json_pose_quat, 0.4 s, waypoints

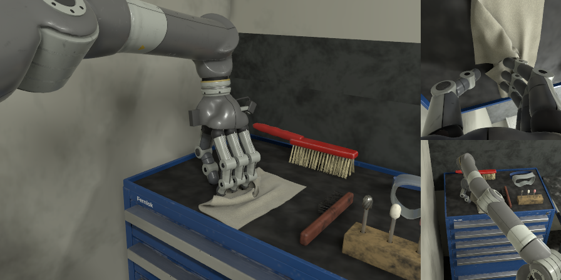R 286 -710 989, -16 4 -99, -96 24 16, 44, tips 0 -35 176, 30 33 178, 0 33 178, -30 33 178. Camera -162 -140 1321, 61 -72 -32, -76 -65 1
{"arm": {"position": [0.286, -0.710, 0.989], "rotation": [0.050, 0.615, -0.785, -0.063], "gripper": 0.044, "thumb": [0.000, -0.035, 0.176], "index": [0.030, 0.033, 0.178], "middle": [0.000, 0.033, 0.178], "ring": [-0.030, 0.033, 0.178]}}

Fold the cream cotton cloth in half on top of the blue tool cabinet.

{"arm": {"position": [0.284, -0.709, 0.987], "rotation": [0.033, 0.616, -0.786, -0.042], "gripper": 0.039, "thumb": [0.000, -0.030, 0.175], "index": [0.030, 0.030, 0.177], "middle": [0.000, 0.031, 0.177], "ring": [-0.030, 0.030, 0.177]}}
